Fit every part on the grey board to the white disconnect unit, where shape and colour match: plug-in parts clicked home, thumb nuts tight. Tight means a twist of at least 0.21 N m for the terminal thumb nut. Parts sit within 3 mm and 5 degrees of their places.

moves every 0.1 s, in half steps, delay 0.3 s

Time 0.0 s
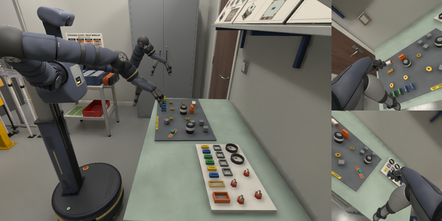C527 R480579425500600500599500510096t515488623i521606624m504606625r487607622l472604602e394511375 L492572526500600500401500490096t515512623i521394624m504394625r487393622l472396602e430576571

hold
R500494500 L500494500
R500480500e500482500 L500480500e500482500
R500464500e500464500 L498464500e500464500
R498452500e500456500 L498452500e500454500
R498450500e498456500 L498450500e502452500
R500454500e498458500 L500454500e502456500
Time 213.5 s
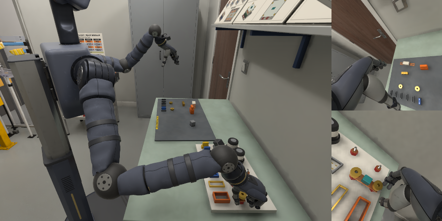C527 R568627341500600500600500500028t514525625i524568625m506567625r490542558l478541552e464595333 L508556530500600500420500440096t515512623i521394624m504394625r487393622l472396602e432561537

R502498540t508501500l500500502
R486498523t510506500r500500502l500500502 L498500502
R465500499t508509499
R471502475r500500502l500500502
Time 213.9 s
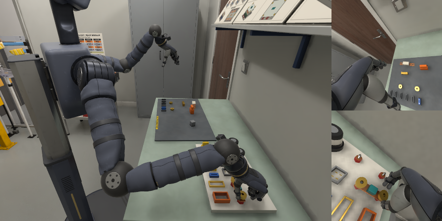C527 R569627348500600500600500500035t508518625i523568625m506568625r490540562l478540555e468595335 L508556530500600500420500441096t515512623i521394624m504394625r487393622l472396602e432561537

R488500460t499501500
R487500456t498499500
R486500458l501499501e484488483
R522500477t499499500i499494499l501499501e519484492
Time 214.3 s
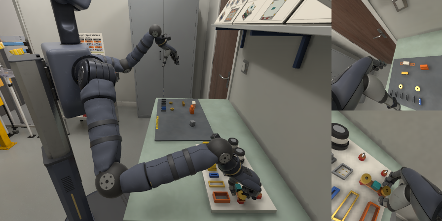C527 R565627347500600500600500501029t518526624i524569626m507571626r490540564l478540557e464596335 L508557531500600500420500440096t515512623i521394624m504394625r487393622l472396602e432561537

R558500505i499493499
R538498529i500499500r500500501
R498500543l500500501
R491500547
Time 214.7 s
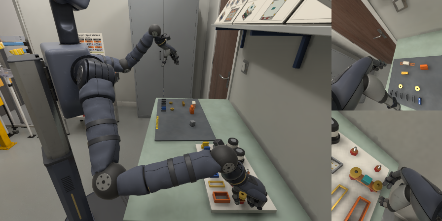C527 R568627341500600500600500500028t516525624i524569625m507568625r490540565l479539559e464594332 L507556530500600500420500440096t515512623i521394624m504394625r487393622l472396602e432561537

R500498543t507501501
R487498525t509505500 L499500504
R467500498t508509500
R471502475t503506499
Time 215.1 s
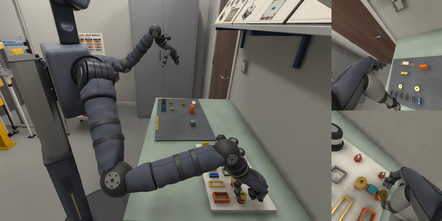C527 R569627349500600500600500500035t510518625i524568625m507568625r490540566l479539559e469595335 L507556530500600500420500441096t515512623i521394624m504394625r487393622l472396602e432561537

R486500460t499501500 L499498496
R487500454
R486500458
R522502479t499499500i499494499
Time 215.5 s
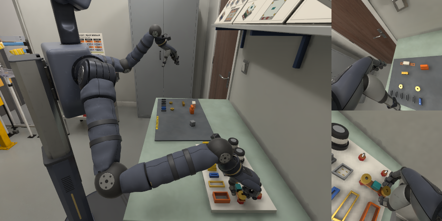C527 R565627347500600500600500501028t517527624i524569626m507571626r490540566l479539560e464596334 L508557531500600500420500440096t515512623i521394624m504394625r487393622l472396602e431561537

R558500505i499494499
R538498529i500499500
R496500544
R491500547
